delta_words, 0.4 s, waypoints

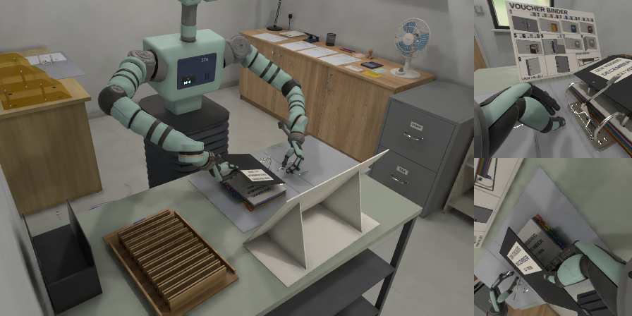R 17 693 1034, 80 13 58, -10 99 -8, 0, tips 12 34 104, 17 44 105, 3 44 105. L 210 766 1160, -57 71 -42, -59 0 81, 13, tips 13 -26 105, 18 -52 105, 4 -53 105. Base. Camera 1601, 2 53 85, 100 -3 0

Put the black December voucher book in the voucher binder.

R right 6 down 11 away 3 tipaway 0t500518492i499490496m500495498 L up 1 open 1t500500500i500500500m500500500 B500500500
